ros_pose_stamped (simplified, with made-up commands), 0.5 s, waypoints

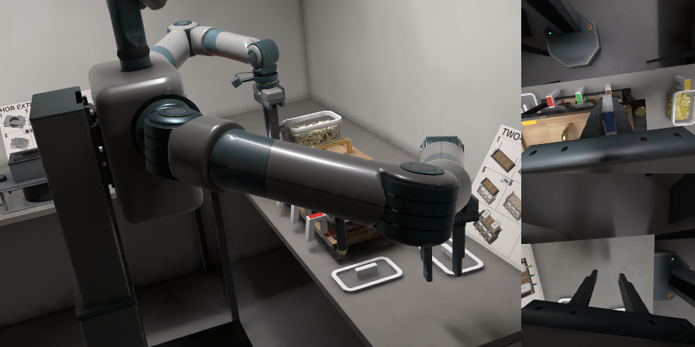R 547 -329 127, 0 0 -100, -97 22 0, 50. L 426 317 242, 0 0 -100, -1 100 0, 22. Base. Camera -51 -1194 820, 25 89 -39, 94 -32 -12
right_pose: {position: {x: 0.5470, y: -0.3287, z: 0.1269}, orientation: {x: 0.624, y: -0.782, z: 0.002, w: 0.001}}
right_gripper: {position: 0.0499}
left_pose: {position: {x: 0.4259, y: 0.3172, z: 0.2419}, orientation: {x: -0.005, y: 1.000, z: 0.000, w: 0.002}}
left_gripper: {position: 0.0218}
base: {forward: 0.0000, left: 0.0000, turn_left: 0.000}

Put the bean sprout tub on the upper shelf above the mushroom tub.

right_pose: {position: {x: 0.5469, y: -0.3287, z: 0.1270}, orientation: {x: 0.624, y: -0.782, z: 0.001, w: 0.001}}
left_pose: {position: {x: 0.4253, y: 0.3177, z: 0.2232}, orientation: {x: -0.005, y: 1.000, z: -0.001, w: 0.006}}
left_gripper: {position: 0.0117}
base: {forward: -0.0001, left: -0.0001, turn_left: 0.000}
